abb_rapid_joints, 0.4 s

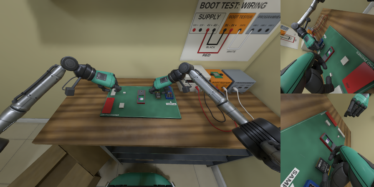R joints 56 32 -41 84 78 -77 -64, 574 -112 26, 20 0 -98, -2 100 0, 24, tips 16 19 106, 17 74 108, 6 43 74, -10 40 66, -21 39 60. L joints 52 49 -35 106 86 -74 -61, 525 149 98, 34 -4 -94, 5 100 -2, 11, tips 18 -29 107, 17 -65 108, 6 -43 74, -10 -40 66, -22 -39 59. Torso joints 205. Base. Head 0 36. Camera 162 0 454, 70 0 -72, 0 -100 0
T_ROB_R: MoveAbsJ [56.4,32.3,-40.8,83.8,78.0,-76.5,-64.4], vmax, fine, tool0;
T_ROB_R: g_MoveTo 24.4;
T_ROB_R: Set_thumb [16.1,19.3,106.2];
T_ROB_R: Set_index [16.5,74.4,107.8];
T_ROB_R: Set_middle [6.3,43.0,73.9];
T_ROB_R: Set_ring [-10.1,40.0,66.2];
T_ROB_R: Set_little [-21.4,39.0,59.9];
T_ROB_L: MoveAbsJ [51.7,48.6,-35.1,105.7,85.6,-73.7,-61.4], vmax, fine, tool0;
T_ROB_L: g_MoveTo 10.8;
T_ROB_L: Set_thumb [17.6,-28.6,106.7];
T_ROB_L: Set_index [17.4,-65.4,108.0];
T_ROB_L: Set_middle [6.4,-43.3,73.7];
T_ROB_L: Set_ring [-9.7,-40.5,65.7];
T_ROB_L: Set_little [-21.7,-39.4,59.4];
Set_torso [204.8];
Set_base [0.0,0.0,0.0];
Set_head [0.0,36.0];

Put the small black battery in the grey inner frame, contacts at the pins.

T_ROB_R: MoveAbsJ [55.6,32.0,-41.3,83.2,77.3,-75.6,-65.2], vmax, fine, tool0;
T_ROB_R: g_MoveTo 24.3;
T_ROB_R: Set_thumb [15.8,19.9,106.4];
T_ROB_R: Set_index [16.5,74.6,107.8];
T_ROB_R: Set_middle [6.3,43.1,74.0];
T_ROB_R: Set_ring [-10.2,40.8,65.7];
T_ROB_R: Set_little [-21.0,39.8,59.4];
T_ROB_L: g_MoveTo 10.9;
T_ROB_L: Set_thumb [17.6,-28.2,106.7];
T_ROB_L: Set_index [17.4,-65.2,108.0];
T_ROB_L: Set_middle [6.3,-43.4,73.7];
T_ROB_L: Set_ring [-9.7,-40.6,65.5];
T_ROB_L: Set_little [-21.4,-39.2,58.6];
